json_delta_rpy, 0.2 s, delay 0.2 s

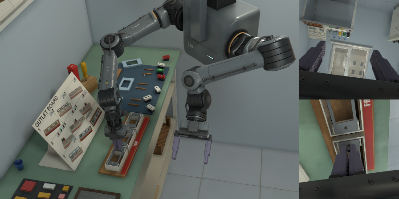R 519 -85 79, 0 0 -100, -63 78 0, 8. L 511 431 420, 66 56 -50, -64 77 0, 94. Base. Camera 1098 1145 1403, -42 -66 -62, -81 58 -7

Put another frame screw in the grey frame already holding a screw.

{"right": {"position": {"x": -0.3, "y": 0.0, "z": -2.6}, "grip": 0.00}}
